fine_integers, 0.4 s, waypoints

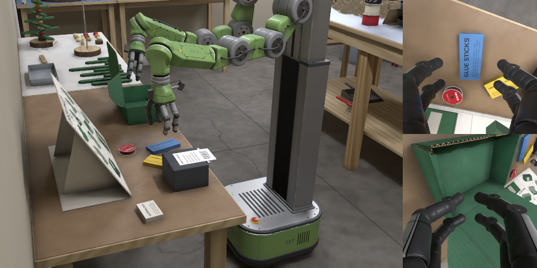R 636 -101 965, 33 63 -71, 2 74 67, 14, tips 19 -15 147, 18 14 147, -18 15 147, -18 -15 147. L 658 348 928, 0 0 -100, -24 97 0, 78, tips 18 47 147, 18 -47 147, -18 -47 146, -18 47 147. Base. Camera 1093 1733 1574, -35 -84 -42, -92 38 1
63601,-10065,96467,1955,26460,10114,1372,1876,-1523,14684,1842,1450,14666,-1842,1509,14680,-1842,-1494,14655,65836,34822,92823,3717,-31148,-8,7842,1843,4729,14689,1842,-4713,14680,-1842,-4725,14642,-1842,4710,14653,0,0,0

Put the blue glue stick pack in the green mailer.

55760,-11711,96400,1959,26481,10119,1381,1878,-1500,14676,1842,1460,14647,-1842,1454,14700,-1842,-1500,14724,65749,34758,86667,3717,-31148,13,7019,1844,4229,14689,1842,-4214,14680,-1842,-4226,14642,-1842,4210,14653,0,-5,-1
